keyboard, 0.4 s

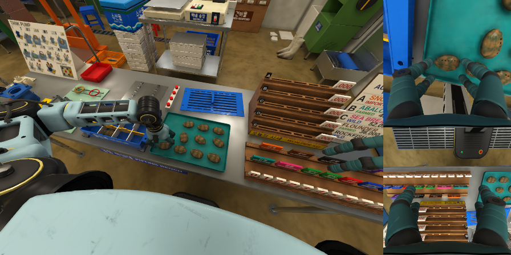R 359 261 70, 0 100 0, -97 0 25, 112, tips 19 -66 131, 19 66 131, -19 66 131, -19 -66 131. L -131 521 254, 0 100 0, 100 0 1, 48, tips 19 32 131, 19 -32 131, -19 -32 131, -19 32 131. Base. Camera 573, 0 84 54, 100 0 0

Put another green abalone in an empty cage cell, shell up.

L> f27 w1 e1 x1
